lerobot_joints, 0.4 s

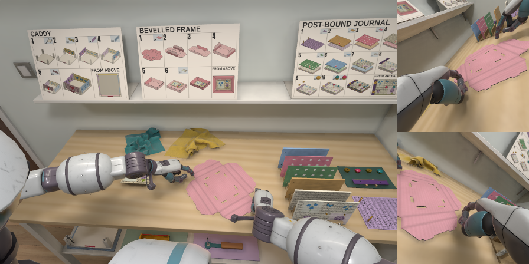R joints 37 78 -58 127 3 -56 90, 530 -387 819, 17 -3 -99, 96 -20 17, 0, tips 44 96 117, 40 136 149, 7 50 80. L joints 71 38 -80 107 34 -45 34, 648 -28 820, 10 -10 -99, -71 69 -14, 0, tips 45 -96 117, 40 -136 149, 8 -50 80. Torso joints 511. Base. Camera 35 -251 1653, 75 13 -65, 13 -99 -5
{"right_j1.pos": 37.3, "right_j2.pos": 78.1, "right_j3.pos": -58.2, "right_j4.pos": 126.8, "right_j5.pos": 3.3, "right_j6.pos": -55.7, "right_j7.pos": 89.9, "right_grip.pos": 0, "right_thumb_x.pos": 44.1, "right_thumb_y.pos": 95.6, "right_thumb_z.pos": 117.0, "right_index_x.pos": 40.0, "right_index_y.pos": 136.1, "right_index_z.pos": 149.3, "right_middle_x.pos": 7.4, "right_middle_y.pos": 50.1, "right_middle_z.pos": 80.3, "left_j1.pos": 70.5, "left_j2.pos": 38.5, "left_j3.pos": -79.9, "left_j4.pos": 107.3, "left_j5.pos": 33.8, "left_j6.pos": -45.0, "left_j7.pos": 34.3, "left_grip.pos": 0, "left_thumb_x.pos": 44.8, "left_thumb_y.pos": -95.9, "left_thumb_z.pos": 117.1, "left_index_x.pos": 40.4, "left_index_y.pos": -135.9, "left_index_z.pos": 149.4, "left_middle_x.pos": 7.8, "left_middle_y.pos": -49.8, "left_middle_z.pos": 80.4, "t1.pos": 510.7, "forward.pos": 0.0, "left.pos": 0.0, "turn_left.pos": 0.0}

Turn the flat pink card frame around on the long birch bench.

{"right_j1.pos": 37.2, "right_j2.pos": 76.7, "right_j3.pos": -58.4, "right_j4.pos": 126.0, "right_j5.pos": 2.7, "right_j6.pos": -56.2, "right_j7.pos": 89.5, "right_grip.pos": 0, "right_thumb_x.pos": 44.1, "right_thumb_y.pos": 95.6, "right_thumb_z.pos": 117.0, "right_index_x.pos": 39.9, "right_index_y.pos": 135.7, "right_index_z.pos": 149.7, "right_middle_x.pos": 7.4, "right_middle_y.pos": 49.6, "right_middle_z.pos": 80.4, "left_j1.pos": 69.6, "left_j2.pos": 39.0, "left_j3.pos": -79.9, "left_j4.pos": 107.6, "left_j5.pos": 33.0, "left_j6.pos": -44.5, "left_j7.pos": 34.5, "left_grip.pos": 0, "left_thumb_x.pos": 44.6, "left_thumb_y.pos": -95.7, "left_thumb_z.pos": 117.6, "left_index_x.pos": 40.2, "left_index_y.pos": -135.5, "left_index_z.pos": 150.1, "left_middle_x.pos": 7.8, "left_middle_y.pos": -49.8, "left_middle_z.pos": 80.3, "t1.pos": 510.7, "forward.pos": 0.0, "left.pos": -0.1, "turn_left.pos": 0.0}
